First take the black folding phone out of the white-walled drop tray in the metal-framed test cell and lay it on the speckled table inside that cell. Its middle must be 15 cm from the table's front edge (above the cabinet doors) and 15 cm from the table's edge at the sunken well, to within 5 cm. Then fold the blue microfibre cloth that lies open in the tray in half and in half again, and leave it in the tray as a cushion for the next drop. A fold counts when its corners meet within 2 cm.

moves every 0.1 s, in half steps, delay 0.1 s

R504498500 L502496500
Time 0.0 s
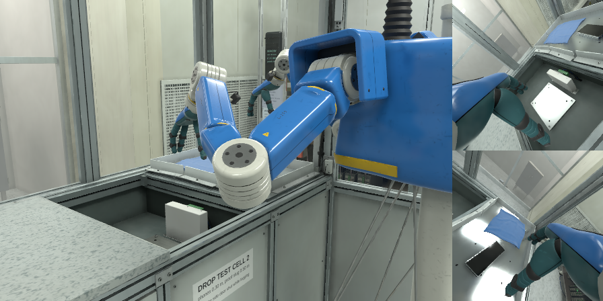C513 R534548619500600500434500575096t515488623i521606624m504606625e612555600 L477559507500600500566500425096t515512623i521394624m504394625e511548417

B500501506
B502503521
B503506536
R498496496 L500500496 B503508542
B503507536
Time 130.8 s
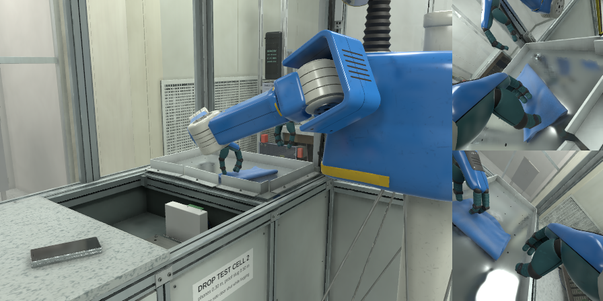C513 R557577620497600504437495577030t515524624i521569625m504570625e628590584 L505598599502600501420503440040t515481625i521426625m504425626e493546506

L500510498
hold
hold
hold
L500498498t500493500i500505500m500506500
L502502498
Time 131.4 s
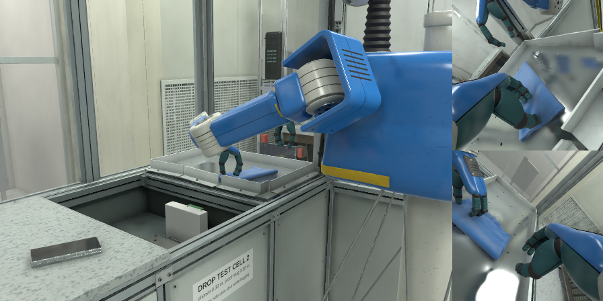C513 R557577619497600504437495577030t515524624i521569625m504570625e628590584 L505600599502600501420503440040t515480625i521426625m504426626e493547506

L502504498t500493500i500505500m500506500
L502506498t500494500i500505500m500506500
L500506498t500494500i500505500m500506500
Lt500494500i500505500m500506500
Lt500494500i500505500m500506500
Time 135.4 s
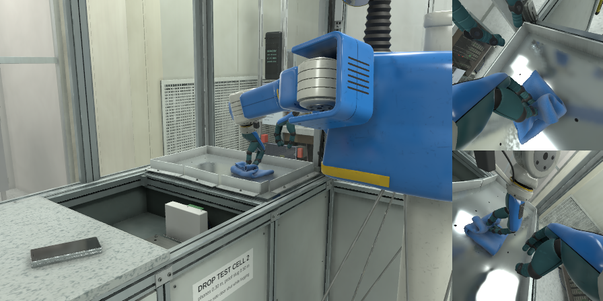C513 R557577619497600504437495577030t515524624i521569625m504570625e628590584 L524598616470591473431460440003t515465625i521447625m504447624e518531536

Lt503475489i499513494m500503498
Lt501495497i500496499m500492501
Lt500510499i500485500m500486501
Lt499512500i499484500m500485501
Lt499513501i499486500m500489501
Lt500506500i500495500m500496500
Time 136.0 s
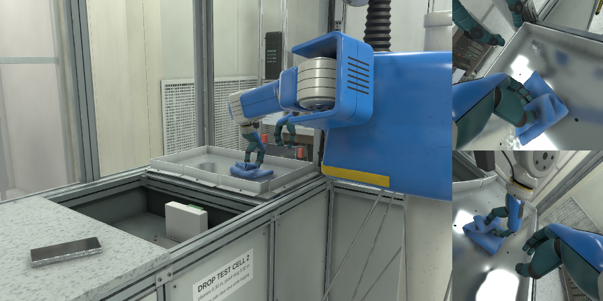C513 R557577620497600504437495577030t515524624i521569625m504570625e628590584 L524598616470591473431460440030t515475624i521430625m504430625e518531536

Lt500501500i500500501
Li500502500m500501500
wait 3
L500494498
L500476496504500498500
L499454494507500493500e464482484
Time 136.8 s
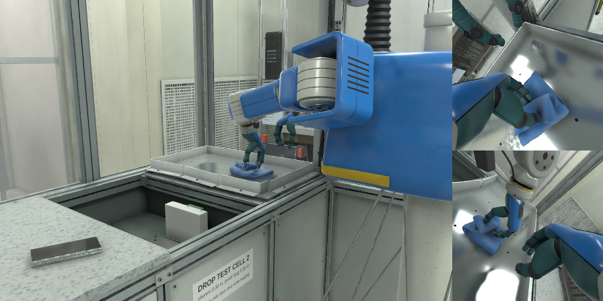C513 R557577620497600504437495577030t515524624i521569625m504570625e628590584 L524597616470592473431460440031t515476624i521431625m504430625e516531535

L497428492513500486500e446474472
L493416491516498482500
L486430487518490482500
L480458480517480486500
L475480477513472488500
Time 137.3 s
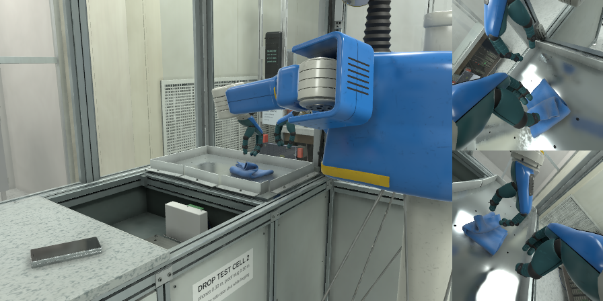C513 R557577619497600504437495577030t515524624i521569625m504570625e628590584 L523581614482597485430477433031t515476624i521431625m504430625e501527525

L473492475513468488500
L473498473513468488500
L473498473513468490500
L471500471511468491500
L466504470511468493500
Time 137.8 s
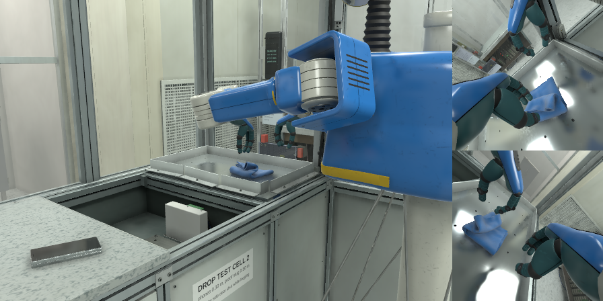C513 R557577619497600504437495577030t515524624i521569625m504570625e628590584 L516580609495600493450491414031t515476624i521431625m504430625e489532510

L466508470509472495500
L471510471508476497500
L477508476506480497500e484506468
L484506482504486498500e487498475
L491502489502492500500e494502487
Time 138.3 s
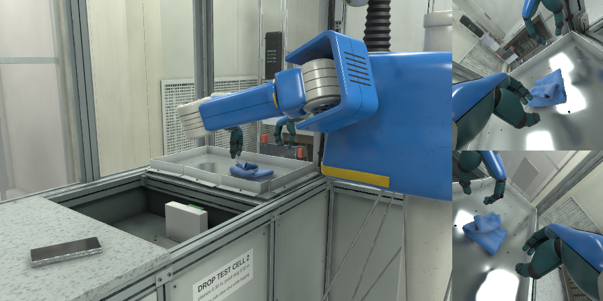C513 R557577619497600504437495577030t515524624i521569625m504570625e628590584 L509582602500600500471500404031t515476624i521431625m504430625e484534498

Le500504498
hold
hold
L506524503
L515548508
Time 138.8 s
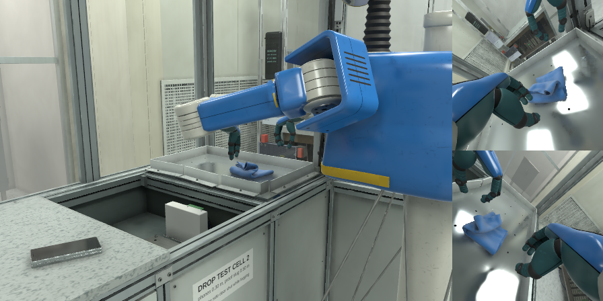C513 R557577619497600504437495577030t515524624i521569625m504570625e628590584 L508583602500600500473500404031t515476624i521431625m504430625e484535498

L528556519498500498500
L538544530
L553524540
L562504547
L564492551
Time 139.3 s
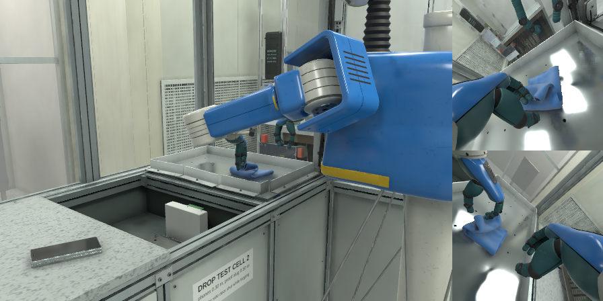C513 R557577619497600504437495577030t515524624i521569625m504570625e628590584 L517594610501600499473499404031t515476624i521431625m504430625e492541508

L562486547
L546466535e522476538
L524446517
L501434492
L486436467
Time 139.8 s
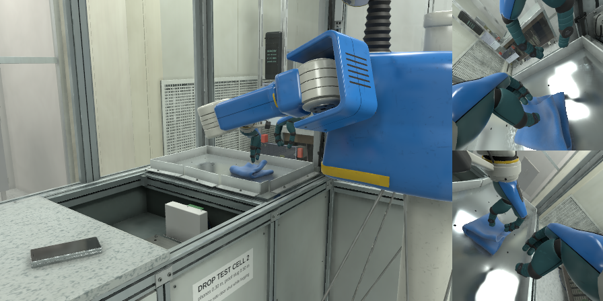C513 R557577620497600504437495577030t515524624i521569625m504570625e628590584 L529587619500600499473499404031t515476624i521431625m504430625e496535517

L476450444
L472472429502498500500
L469482421
L469482421
L469482423
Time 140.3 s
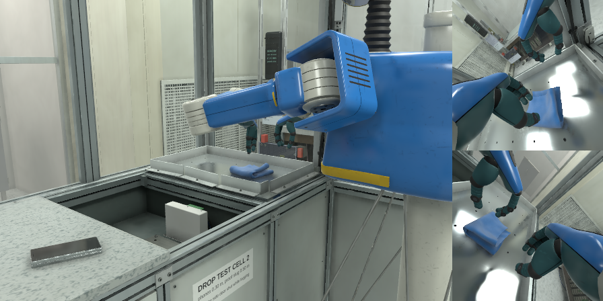C513 R557577619497600504437495577030t515524624i521569625m504570625e628590584 L522577603500600501474501403031t515476624i521431625m504430625e484534501

L471484423498498500500
L471484425
L474486429e476486434
L477486440
L483488454498498498500
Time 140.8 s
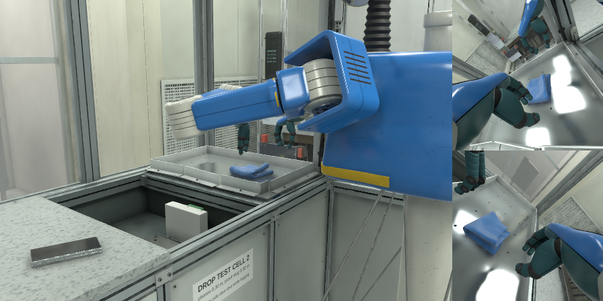C513 R557577619497600504437495577030t515524624i521569625m504570625e628590584 L515574586500600500475500403031t515476624i521431625m504430625e478532486

L491492473
hold
hold
hold
hold
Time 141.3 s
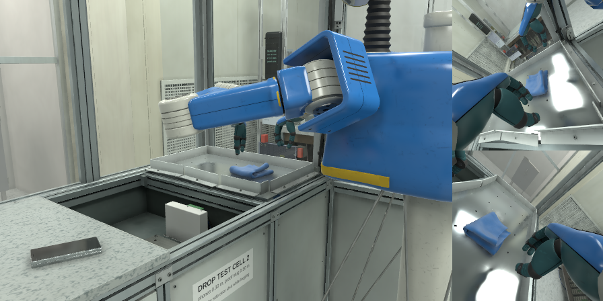C513 R557577619497600504437495577030t515524624i521569625m504570625e628590584 L512573580500600499476499403031t515476624i521431625m504430625e477531479

L504504522502496500500t500504500i500495500m500495500
L507512547502490502500
L510520571502486502500
L514522585504482502500
L514526591504482500500
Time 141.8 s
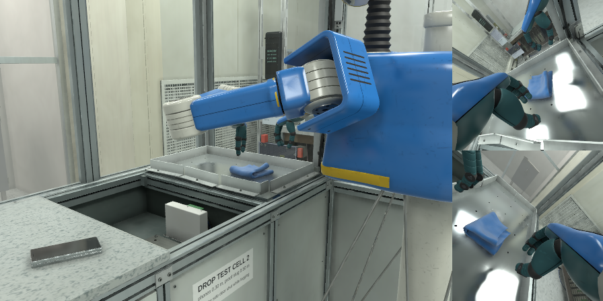C513 R557577619497600504437495577030t515524624i521569625m504570625e628590584 L514576591500600500484500401039t515480624i521426625m504426625e481534492

L515526593504480502500
L514524591504478502500
L514526587504478502500
L513530575504484502500
L513530563504488502500
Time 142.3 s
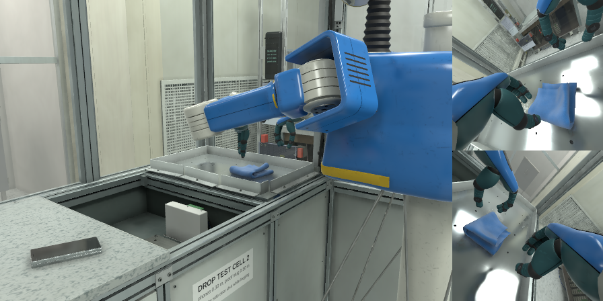C513 R557577620497600504437495577030t515524624i521569625m504570625e628590584 L517584615500600502502502400040t515480624i521426625m504425625e492538512

L511528547504490502500
L510524533502492502500
L506518521502494500500
L504512514502496500500
L503506506
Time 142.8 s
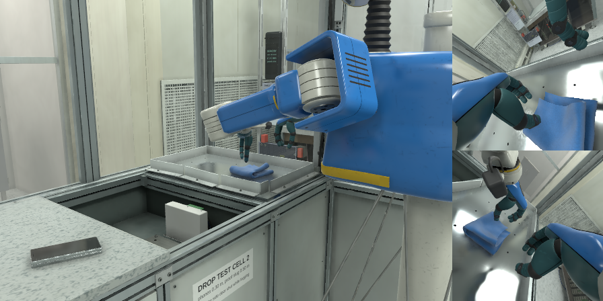C513 R557577620497600504437495577030t515524624i521569625m504570625e628590584 L520591626499600504509504400040t515480624i521426625m504425625e500540519

hold
hold
hold
L500508498e502498504
L500518500
L500520500
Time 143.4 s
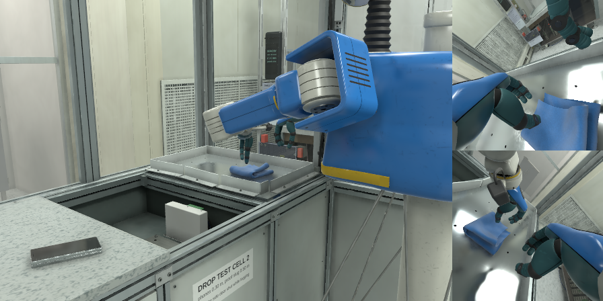C513 R557577620497600504437495577030t515524624i521569625m504570625e628590584 L520593626499600504509504401040t515480624i521426625m504425625e500540519

L500520500
L500514498
L500510498
hold
hold
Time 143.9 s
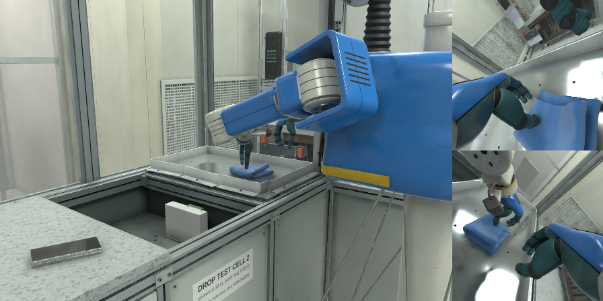C513 R557577620497600504437495577030t515524624i521569625m504570625e628590584 L520598627499600504509504401040t515480624i521426625m504425625e502542520

hold
L500498496t500494500i500504500m500505500
L501498492
L501498490i500504500m500505500
L501498490t500496500i500504500m500505500
L501498492t500496500i500504500m500505500
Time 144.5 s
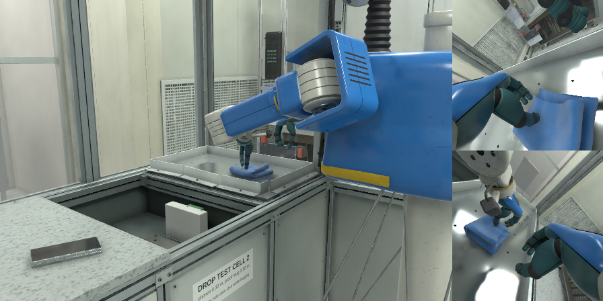C513 R557577620497600504437495577030t515524624i521569625m504570625e628590584 L520598626499600504509504401030t515475624i521430625m504430625e501543519

L501498492t500496500i500504500m500505500
L501498492t500496500i500504500m500505500
L501498492t500496500i500504500m500505500
L501498492t500496500i500504500m500505500
L501496492t500496500i500504500m500505500
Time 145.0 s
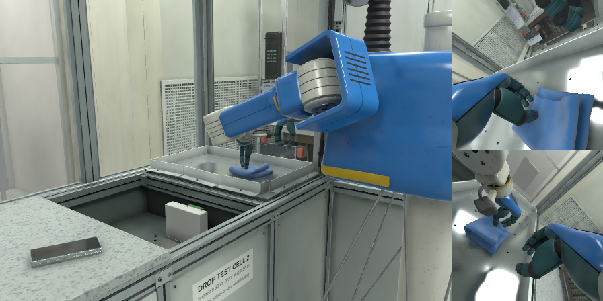C513 R557577620497600504437495577030t515524624i521569625m504570625e628590584 L520598625499600504509504401016t515469624i521436625m504439625e500543518

L501496490t500496500i500504500m500505500
L501496490t500496500i500505500m500505500
L501498492t500496500i500505500m500506500
L501498492t500496500i500505500m500506500
Lt500496500i500505500m500506500
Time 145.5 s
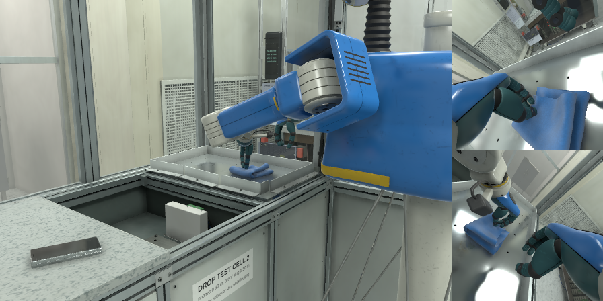C513 R557577620497600504437495577030t515524624i521569625m504570625e628590584 L520598623499600504509504401004t515463624i521442625m504446626e499544516

Lt500495500i500506500m500506499
Lt500494500i500506500
Lt500492499i500507498
Lt500491497m500504498
Lt502480492i499513495m501508496
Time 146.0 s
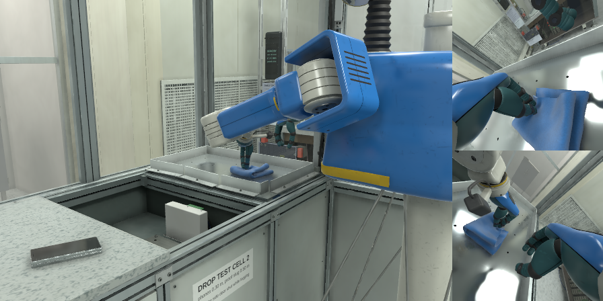C513 R557577620497600504437495577030t515524624i521569625m504570625e628590584 L520599622499600504509504401000t515460626i521450626m504452626e499544516

L500496498t504468485i498519491m501511494
Lt506465482i496521489m501511493
hold
Lt506468483m501510494
hold
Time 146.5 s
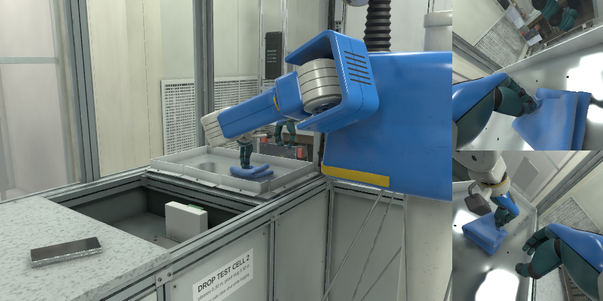C513 R557577620497600504437495577030t515524624i521569625m504570625e628590584 L520598623499600504509504401000t513454624i522453625m504454625e499544516

L502494498
L502488498
L504482498
L506478497
L508478499
L510484503500504500500
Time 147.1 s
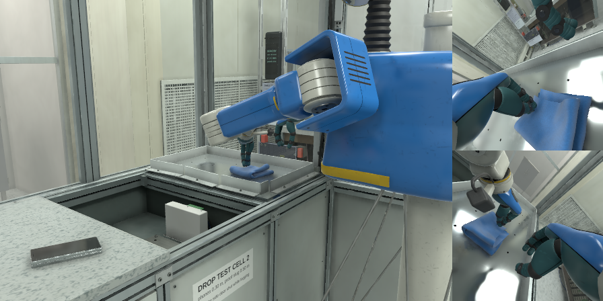C513 R557577620497600504437495577030t515524624i521569625m504570625e628590584 L521595623499600504509504401000t513454624i522453625m504454625e499542517

L513492505
L513496505500504500500
L510496503t502502501i499497501m500495501
L504496502500502500500
hold
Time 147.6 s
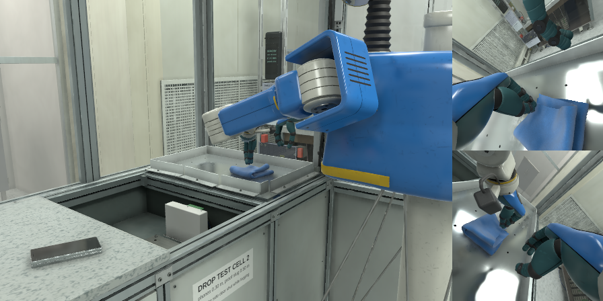C513 R557577620497600504437495577030t515524624i521569625m504570625e628590584 L524594624499600504507504400000t514456624i522450626m504452625e500542518

Lt501499499i500501499m500499500
Lt501498499i500502499
hold
Lt501498499
hold
Li500502499
Lt500498499
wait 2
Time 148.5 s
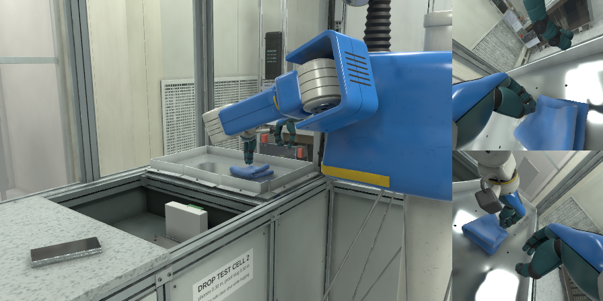C513 R557577620497600504437495577030t515524624i521569625m504570625e628590584 L524594624500600504506504400000t514456624i522449625m504450625e500542518

L502492496502506500500t500500499i501500500m499498500
L502486496502512500500t500511501i501490502m499490501
L502478496500522500500t500523501i501481502m499479502
L506472495500528498500t500526500i500477500m500478501
L507476495500534498500i499483498m501486499
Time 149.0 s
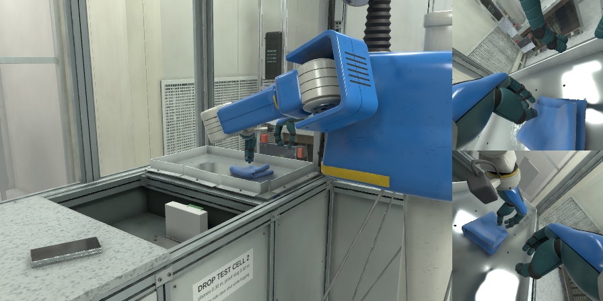C513 R557577620497600504437495577030t515524624i521569625m504570625e628590584 L524591624500600504492504400029t514476624i523431627m503432627e498540518

L509484495500536500500t500508500i499491499m501491499
L509490493500538500500t501502500
L509492493500538500500i499500500
L509494493500538500500
L509496493500538500500t501499500m500501499
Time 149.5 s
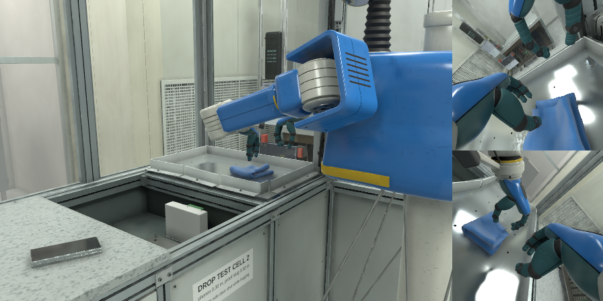C513 R557577620497600504437495577030t515524624i521569625m504570625e628590584 L526588623502600504463504407046t515484624i522423626m504423626e499539518

L509498493500538500500
L509498493500538500500
L511496493500536500500
L509496493500534500500
L507496493500530500500
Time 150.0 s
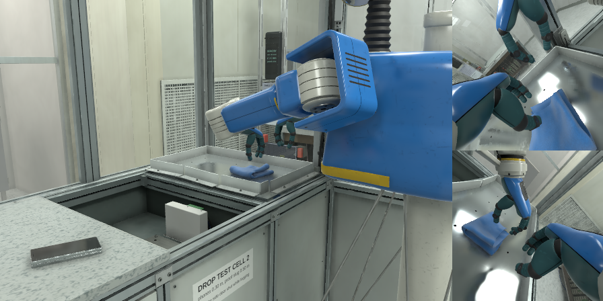C513 R557577620497600504437495577030t515524624i521569625m504570625e628590584 L529589622503600503432504427044t515483624i521423626m504424625e504539523

L505496493500524500500
L505496493500518500500
L504498496500512500500
hold
hold
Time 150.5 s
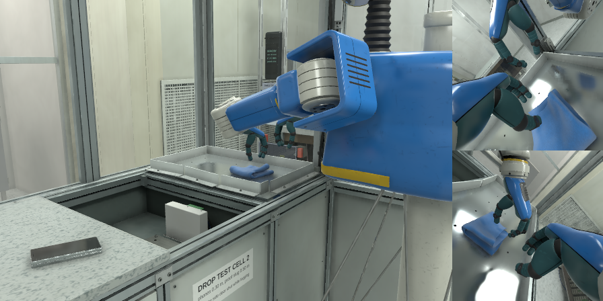C513 R557577620497600504437495577030t515524624i521569625m504570625e628590584 L530589621504600502422504438044t515483624i521423626m504424625e506539526

L500496496
hold
L500498498
L504508502498500504500
L509518507495500507500
L509526507495500509500
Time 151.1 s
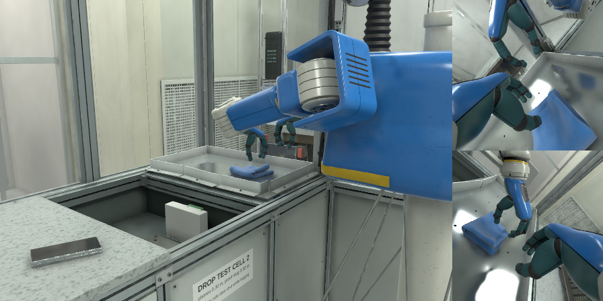C513 R557577619497600504437495577030t515524624i521569625m504570625e628590584 L530589621503600502422503438044t515483624i521423626m504424625e507538526

L507530505497500506500
L504528502498500504500
L502524498
L500516498
L500510496
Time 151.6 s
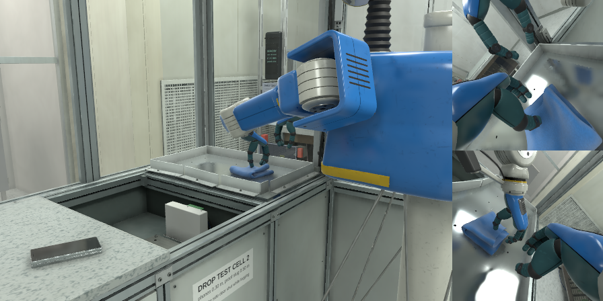C513 R557577620497600504437495577030t515524624i521569625m504570625e628590584 L532597623498600498422497438044t515483624i521423626m504424625e513539530

L502504496
hold
hold
Lt500500501
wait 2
Le498492504
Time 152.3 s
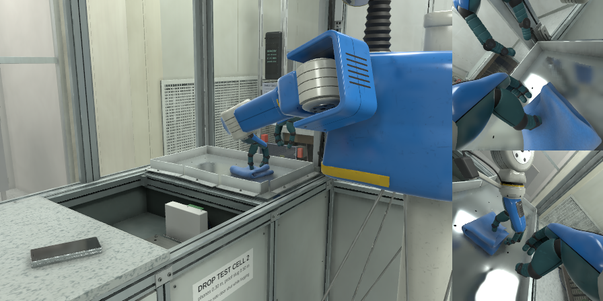C513 R557577620497600504437495577030t515524624i521569625m504570625e628590584 L532599623498600499422497438044t515483625i521423626m504424625e513540530

hold
L498496496
hold
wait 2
L502498498t500494500i500506500m500504501
L504498500
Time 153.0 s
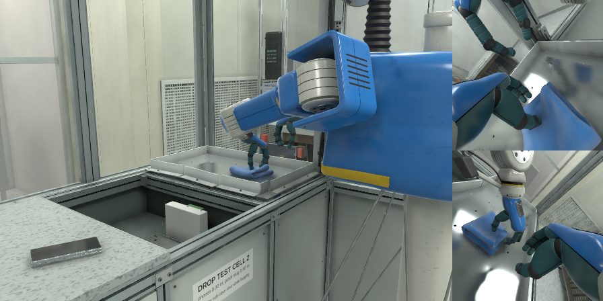C513 R557577620497600504437495577030t515524624i521569625m504570625e628590584 L531599623498600499422497438044t515482625i521423626m504424625e512539530

L504498500t500494499i500506499m500505500
L504498500t500494500i500506500m500506500
Lt500495500i500505500m500506500
L502498500t500496500i500505500m500505500
L502498500t500495500i500506500m500506500
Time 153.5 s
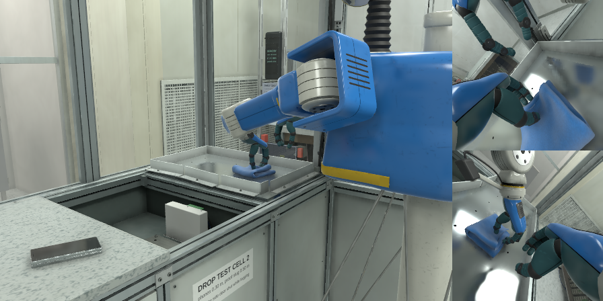C513 R557577620497600504437495577030t515524624i521569625m504570625e628590584 L532599623498600499422497438026t515474625i521433626m504433626e514539531

L504498500t500495500i500505500m500506500
Lt500495500i500505500m500506500
L504498498t500494500i500506500m500506500
L504496500t500494500i500506500m500506500e503490506
Lt500493500i500506500m500506500e503488508
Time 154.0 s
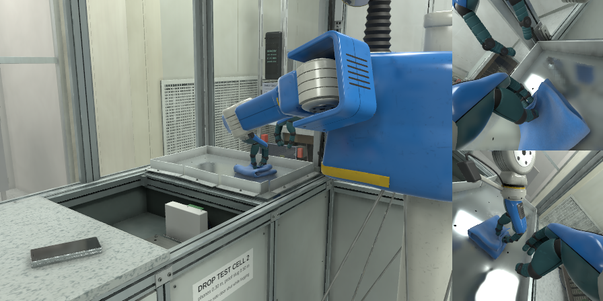C513 R557577620497600504437495577030t515524624i521569625m504570625e628590584 L532599624498600499422497438013t515468625i521440626m504441626e514539531

L502498500t500493499i500507499m500506499
Lt500491499i500508499m500507499
L504498500t500496499i500508499m500507499e503490506
Li499506499m500507499
L502498498t500485496i498509497m501505497
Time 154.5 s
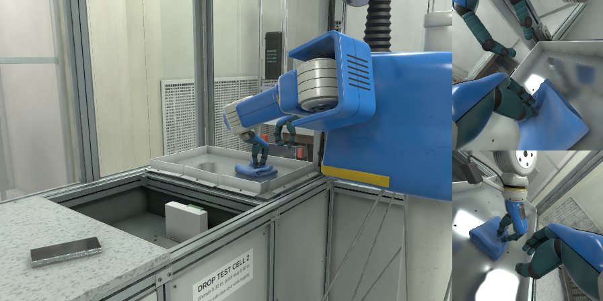C513 R557577619497600504437495577030t515524624i521569625m504570625e628590584 L533599625498600499422497438005t515468626i522447627m503448627e514536532

Lt502471490i498515493m501508495
Lt504460483i497523489m501512493
Lt505459480i497525487m501513492
Li496524488
Lt504460481i496525488
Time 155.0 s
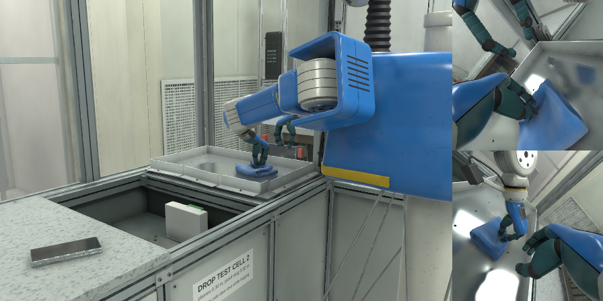C513 R557577619497600504437495577030t515524624i521569625m504570625e628590584 L533599625498600499422497438000t515464626i522447626m501450625e514536532

hold
Li497526487
L500496496m504512494
L497484494
L493472493502500498500
L486458487t504460480i497526487
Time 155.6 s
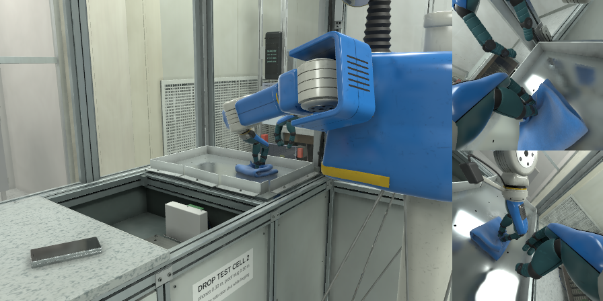C513 R557577620497600504437495577030t515524624i521569625m504570625e628590584 L533598624498600499422498438000t515464626i521447626m501450626e512536531

L482452482502500498500
L475452479502500498500
L471458475
L466464470
L462472468e465484474
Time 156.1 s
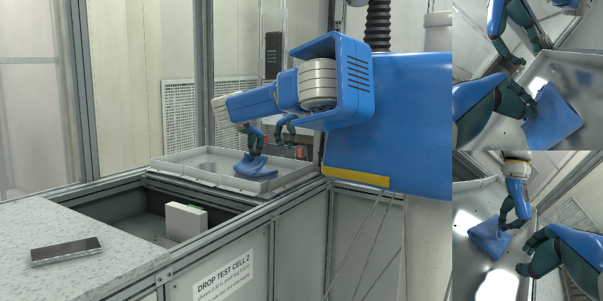C513 R557577620497600504437495577030t515524624i521569625m504570625e628590584 L528588620500600500422500438000t515464626i522447626m501450626e504533526

L458480467
L456486467
L458498465502500496500
L458506465503500494500
L462510468505500493500
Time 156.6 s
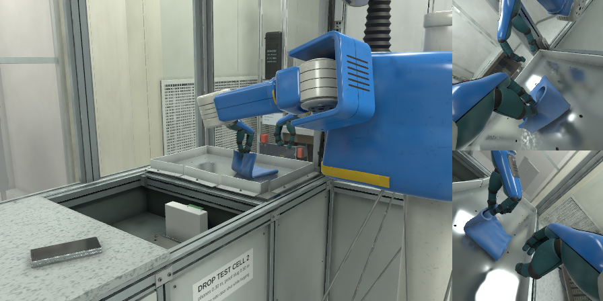C513 R557577620497600504437495577030t515524624i521569625m504570625e628590584 L516584612501600501422501438000t515464626i522447626m501450626e494533516

L469510473506500495500
L475510479504500496500
L482506484
L491504489
hold
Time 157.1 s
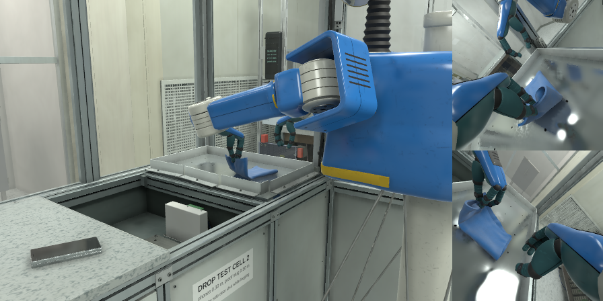C513 R557577619497600504437495577030t515524624i521569625m504570625e628590584 L509587607505600504422506438000t515464626i522447626m501450626e491536511

hold
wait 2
L493502493
L486510487
L480518482
L478520480
